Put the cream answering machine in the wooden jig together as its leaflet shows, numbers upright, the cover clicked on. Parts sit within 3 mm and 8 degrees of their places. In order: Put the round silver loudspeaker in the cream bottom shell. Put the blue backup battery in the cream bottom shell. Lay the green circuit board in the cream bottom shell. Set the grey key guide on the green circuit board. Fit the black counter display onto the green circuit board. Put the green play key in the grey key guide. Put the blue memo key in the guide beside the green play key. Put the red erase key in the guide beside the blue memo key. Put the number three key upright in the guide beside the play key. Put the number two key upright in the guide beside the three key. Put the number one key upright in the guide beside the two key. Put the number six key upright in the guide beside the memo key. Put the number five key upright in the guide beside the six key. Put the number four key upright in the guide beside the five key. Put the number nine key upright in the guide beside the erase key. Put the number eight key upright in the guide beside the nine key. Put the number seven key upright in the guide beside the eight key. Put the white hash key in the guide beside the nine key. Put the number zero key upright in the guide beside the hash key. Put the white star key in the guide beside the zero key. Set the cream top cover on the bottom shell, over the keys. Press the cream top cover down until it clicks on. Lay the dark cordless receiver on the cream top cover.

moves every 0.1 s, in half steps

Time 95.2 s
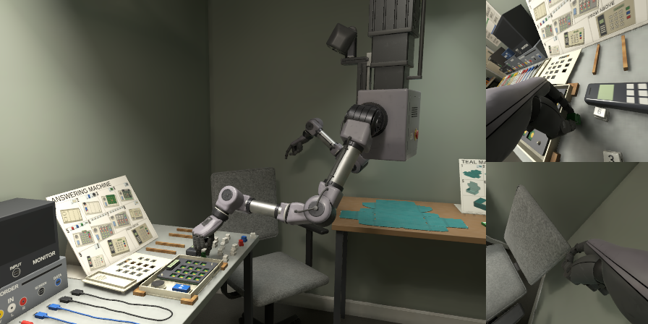C508 R578572781500600500416500555000t533578594i526610621m505540564r489537559l473536554e648570723 L465627568500600500592500539002t514466625i521442626m505456570r489460562l473463556e566586550

L489444487499510504500i499509497m500500497r500500497l500499498
L481448475499520509500
L474470463500528511500m500500497r500499498l500499498
L468488458502534512500
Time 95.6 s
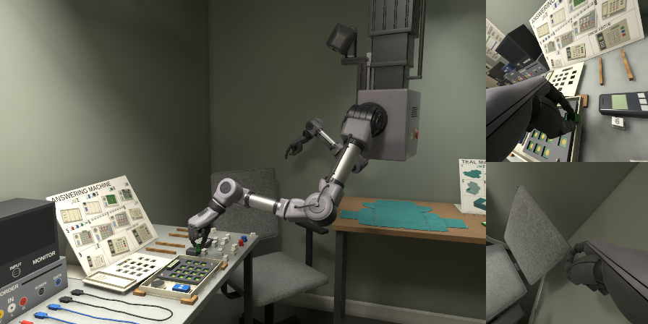C508 R578572781500600500416500555000t533578594i526610621m505540564r489537559l473536554e648570723 L461619562494600500597506523002t514466625i521442626m505456567r488459560l473462554e564582540

L465500455503536514500
L468508456503534514500
L477524470504526511500
L488538483503514508500
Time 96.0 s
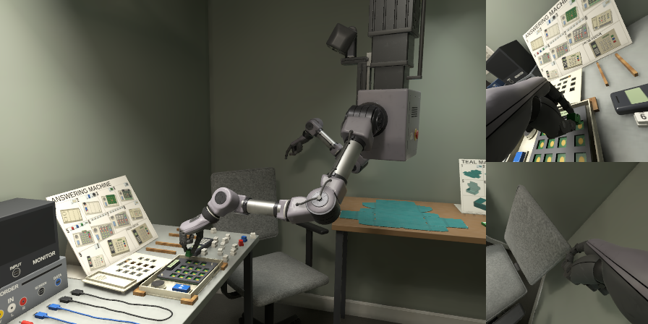C508 R578572780500600500416500555000t533578594i526610621m505540564r489537559l473536554e648570723 L454622554486599504599514502002t514466625i521442626m505456566r488459559l473461554e564576529

L497532492
hold
hold
hold
